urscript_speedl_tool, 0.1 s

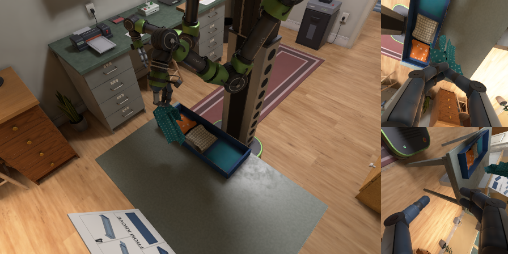R -326 792 1170, 28 67 -68, 26 -74 -62, 57, tips 0 -38 145, 12 37 146, -12 36 146. L -142 610 636, 0 100 0, -46 0 -89, 0, tips 0 7 144, 12 -1 145, -12 -4 147. Base. Camera 950, -5 77 64, 100 7 0

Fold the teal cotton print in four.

speedl(in_tool([0.000, 0.000, 0.000, 0.00, 0.00, 0.00]), a=5) # right
rq_move(139) # right
set_thumb([0.000, 0.000, 0.000]) # right
set_index([0.000, 0.000, 0.000]) # right
set_middle([0.000, 0.000, 0.000]) # right
speedl(in_tool([0.000, 0.000, 0.000, 0.00, 0.00, 0.00]), a=5) # left
rq_move(255) # left
set_thumb([0.000, 0.000, 0.000]) # left
set_index([0.000, 0.000, 0.000]) # left
set_middle([0.000, 0.000, 0.000]) # left
set_base([0.000, 0.000, 0.00])
